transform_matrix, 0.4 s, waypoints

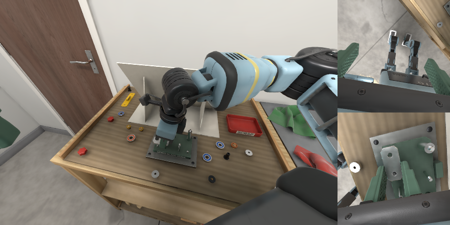R 438 -95 948, 11 16 -98, 85 -53 1, 25. L 327 161 1198, 0 0 -100, 0 -100 0, 110. Base. Camera 203 -28 1290, 71 -25 -66, -33 -94 0
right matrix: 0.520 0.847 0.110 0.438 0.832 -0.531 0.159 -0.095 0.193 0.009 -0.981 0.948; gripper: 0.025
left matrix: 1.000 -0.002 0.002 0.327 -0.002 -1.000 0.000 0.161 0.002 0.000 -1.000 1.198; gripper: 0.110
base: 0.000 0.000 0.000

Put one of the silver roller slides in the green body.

right matrix: 0.519 0.847 0.110 0.439 0.832 -0.531 0.160 -0.093 0.194 0.009 -0.981 0.924; gripper: 0.001
base: -0.001 0.000 0.000
